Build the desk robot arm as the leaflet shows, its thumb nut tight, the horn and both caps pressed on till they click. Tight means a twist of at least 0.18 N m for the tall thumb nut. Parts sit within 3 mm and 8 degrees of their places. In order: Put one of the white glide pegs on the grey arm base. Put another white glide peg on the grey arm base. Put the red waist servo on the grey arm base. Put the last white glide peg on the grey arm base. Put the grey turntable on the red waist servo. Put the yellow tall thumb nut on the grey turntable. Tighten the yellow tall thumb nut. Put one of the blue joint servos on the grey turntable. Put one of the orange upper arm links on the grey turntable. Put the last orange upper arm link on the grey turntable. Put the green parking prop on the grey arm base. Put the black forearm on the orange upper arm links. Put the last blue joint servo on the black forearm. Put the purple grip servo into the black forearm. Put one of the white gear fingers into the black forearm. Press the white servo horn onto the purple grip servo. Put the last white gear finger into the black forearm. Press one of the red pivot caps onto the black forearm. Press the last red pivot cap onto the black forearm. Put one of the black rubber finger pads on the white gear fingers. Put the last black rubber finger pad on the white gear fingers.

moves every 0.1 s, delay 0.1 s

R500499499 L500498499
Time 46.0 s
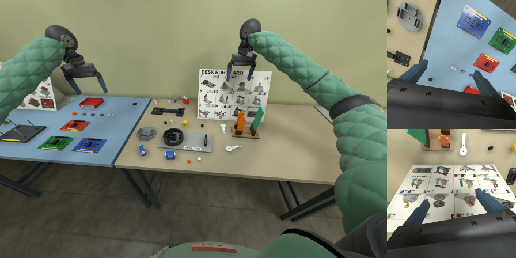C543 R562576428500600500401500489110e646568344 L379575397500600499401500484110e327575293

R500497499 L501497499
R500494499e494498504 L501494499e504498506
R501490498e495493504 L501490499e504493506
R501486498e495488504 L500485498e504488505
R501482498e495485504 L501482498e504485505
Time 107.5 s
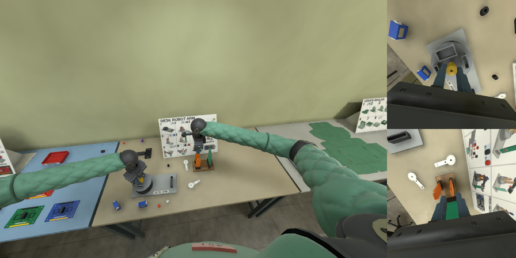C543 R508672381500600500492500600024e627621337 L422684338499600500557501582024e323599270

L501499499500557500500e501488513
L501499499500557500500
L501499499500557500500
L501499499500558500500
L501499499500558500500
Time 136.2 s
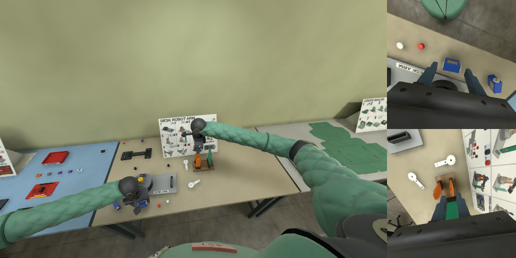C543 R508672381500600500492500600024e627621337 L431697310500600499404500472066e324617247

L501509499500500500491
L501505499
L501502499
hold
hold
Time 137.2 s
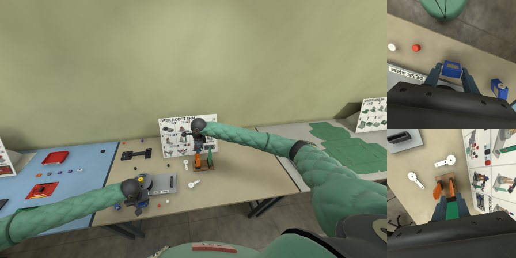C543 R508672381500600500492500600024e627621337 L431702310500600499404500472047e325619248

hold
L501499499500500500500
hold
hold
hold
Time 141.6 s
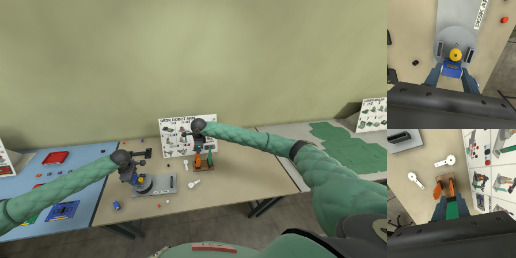C543 R508672381500600500492500600024e627621337 L415683339501600500509500400047e326619249

L501505499
L501504499
L501502498
L501501498
L501502498
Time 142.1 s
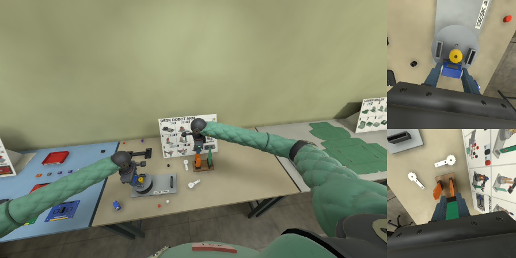C543 R508672381500600500492500600024e627621337 L415686339501600500509500400047e326620249

hold
L501498499500500500500
hold
hold
hold
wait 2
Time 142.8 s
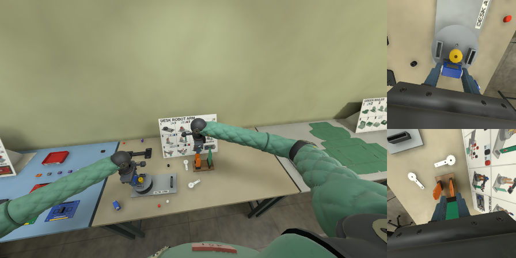C543 R508672381500600500492500600024e627621337 L415686339501600500509500400047e326619249

R501500499 L502499499500500500515
R502507499 L502499499500500500510
R502515499
R502522499
R501524500
R501522500
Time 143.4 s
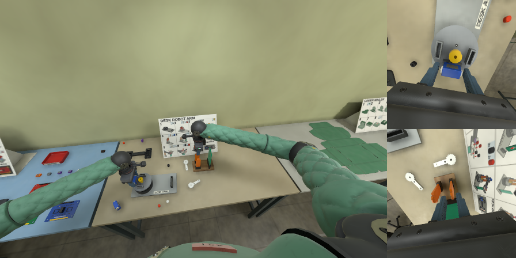C543 R509678381500600500492500600024e627622336 L415686339501600500509500400057e326620249

R501516499500500500491
R501508499
R501503499
hold
hold
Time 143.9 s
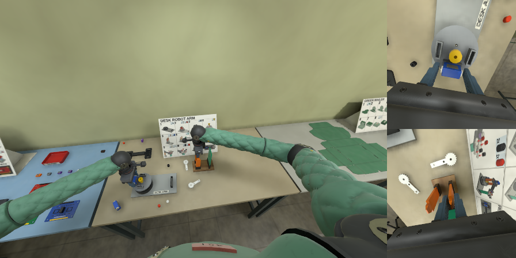C543 R508686381500600500492500600015e626625335 L415686339501600500509500400057e326620249

R501499500500500501485
hold
R501499499
hold
hold
hold
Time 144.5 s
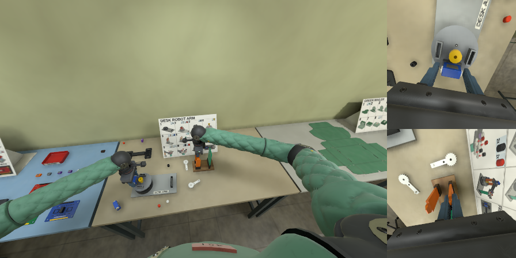C543 R508686381500600500492500600006e626625335 L415686339501600500509500400057e326620249

R502492499 L501492499
R502484499 L500484500
R502472499 L498474503
R498466497 L493469509500500501485
R483466492 L483470519
R465470487 L473475530500499500500
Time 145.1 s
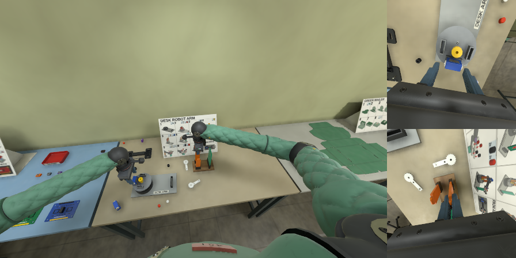C543 R508677381499600500492500600006e627622336 L414677341501600500509500400057e325617250

R452476482 L466480538
R447481479500501499500 L465484542500499500500e501493519
R446485478 L466487543500499500500e504495522
R447487477 L467489543e506498523
R448489477500501501500 L468492542500499501500e508501523
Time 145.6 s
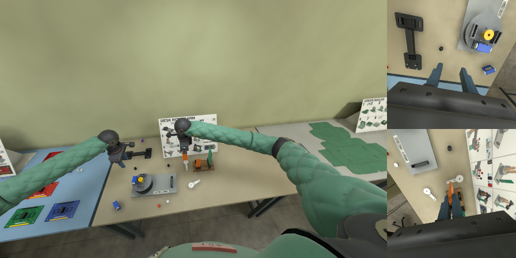C543 R485665373500600500493500600006e608624345 L398668360501600500511500401042e324611256

R447490478e446500517 L469495540500498501500e509503524
R446491479e446490521 L472500536e509504522
R445491479 L475507530
R446492478500501500500e444489516 L483512518
R444491476e442484516 L491514508
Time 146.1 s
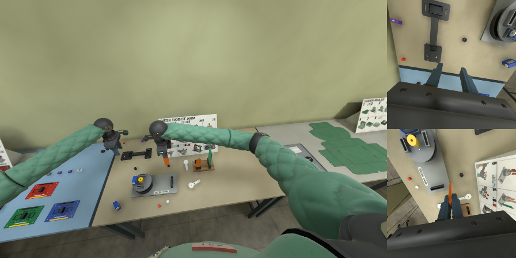C543 R458661362500600500494500600006e583624353 L383668380501600499513499401042e327611265

R448493479e445488511 L498510501
R450497479 L501505499
R456501482500501501500
R463504485
R475509490
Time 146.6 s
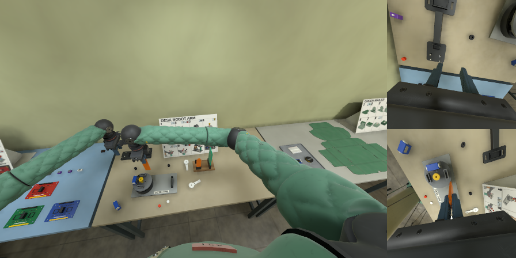C543 R431659352500600500495500600006e556620357 L381673382501600499513499401042e329613265

R487511494
R496509498
R500504498
hold
hold
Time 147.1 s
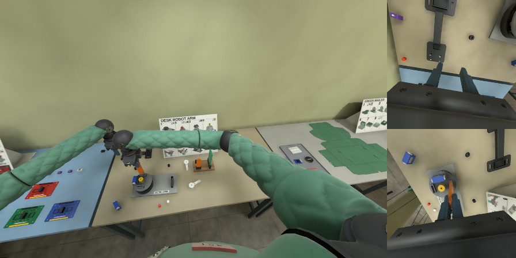C543 R424664349500600500496500600006e549622356 L381673382501600499513499401042e329613266

R501499499
hold
hold
R503501499
R504503498
R503503498
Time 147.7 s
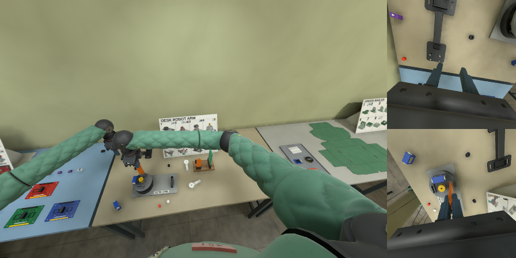C543 R424665349500600500496500600006e550622356 L381673382501600499513499401042e329613266

hold
hold
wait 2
R501500498
R501502498501501500500
R501503498
